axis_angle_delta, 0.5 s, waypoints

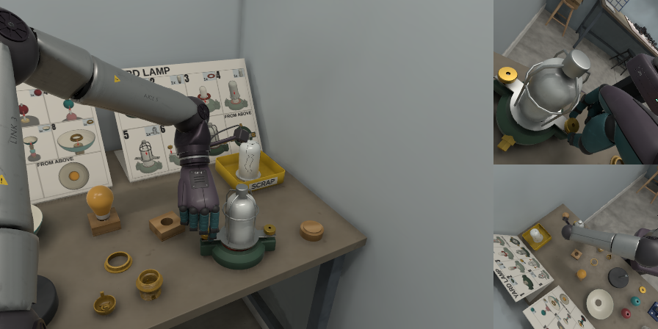R 486 48 60, 0 0 -100, -72 -69 0, 9, tips 9 30 125, 20 64 125, 7 45 69, -10 41 62, -21 41 56. Camera 6 -278 558, 77 39 -50, 48 -87 6

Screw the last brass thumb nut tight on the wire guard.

position: 0.1 0.0 0.0; rotation: 0.74 -0.49 -0.47 0.1; gripper: 1.7; thumb: 0.7 -0.6 0.0; index: -0.5 0.6 0.0; middle: 0.0 0.0 -0.1; ring: 0.0 0.0 0.0; little: 0.0 0.0 0.0
